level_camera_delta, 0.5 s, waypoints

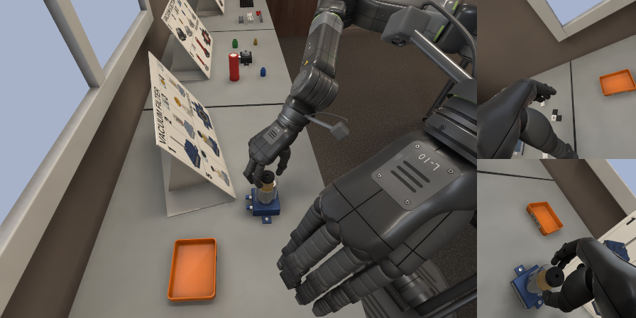R 58 479 375, 0 100 1, -87 1 -49, 44, tips 15 17 125, 24 76 125, 6 77 125, -10 40 66, -21 39 59. L 95 257 112, 0 100 0, 91 0 42, 96, tips 15 12 123, 21 -106 124, 4 -106 125, -13 -107 122, -28 -104 102. Camera 1457, -2 74 67, 100 3 0

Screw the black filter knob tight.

R498499501499418500501t500500500i500500500m500500500r500501500l500500500 L500500500
